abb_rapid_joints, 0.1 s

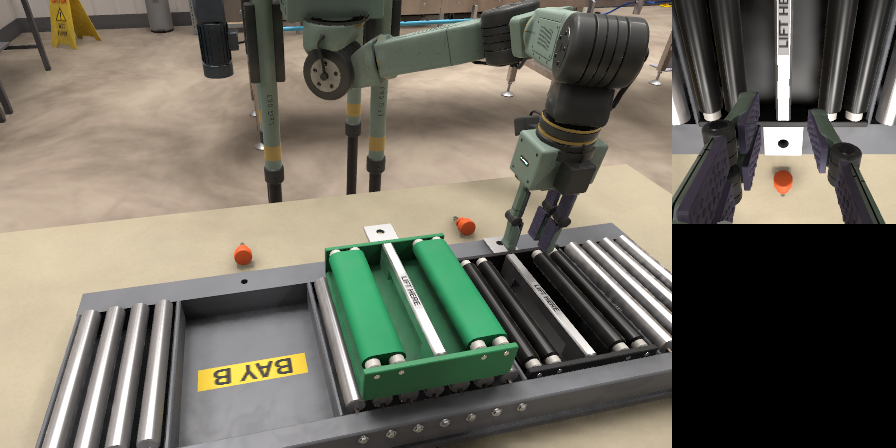R joints -55 108 85 76 72 103 156, 773 147 931, -7 -1 -100, 0 -100 1, 35. Torso joints 577. Base. Camera 1212 -212 1307, -79 17 -58, 21 98 1
MoveAbsJ [-54.5,107.9,84.8,75.8,71.7,102.8,156.1], vmax, fine, tool0;
g_MoveTo 34.8;
Set_torso [577.4];
Set_base [0.0,0.0,0.0];

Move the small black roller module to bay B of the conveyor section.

MoveAbsJ [-47.6,106.5,86.9,65.2,75.8,100.2,160.7], vmax, fine, tool0;
Set_base [-0.1,0.1,0.0];
